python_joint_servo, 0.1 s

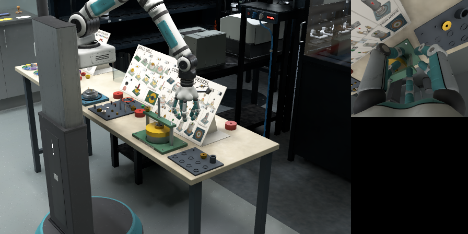R joints 68 50 95 0 36 108, 269 -521 1009, 0 1 -100, -100 -7 0, 46, tips 0 -31 147, 29 -10 147, 18 25 146, -18 25 146, -29 -10 147. Torso joints 902. Base. Camera -1011 -2031 1855, 58 72 -40, 78 -63 1
arm.servo_j([1.191, 0.868, 1.653, 0.005, 0.625, 1.880])
arm.gripper.move(0.046)
arm.move_thumb(0.000, -0.031, 0.147)
arm.move_index(0.029, -0.010, 0.147)
arm.move_middle(0.018, 0.025, 0.146)
arm.move_ring(-0.018, 0.025, 0.146)
arm.move_little(-0.029, -0.010, 0.147)
torso.move(0.902)
base.move(0.000, 0.000, 0.000)

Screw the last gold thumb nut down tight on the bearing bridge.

arm.servo_j([1.192, 0.870, 1.650, 0.005, 0.626, 1.878])
arm.gripper.move(0.045)
arm.move_middle(0.018, 0.025, 0.147)
arm.move_ring(-0.018, 0.025, 0.147)
base.move(-0.001, -0.007, 0.000)
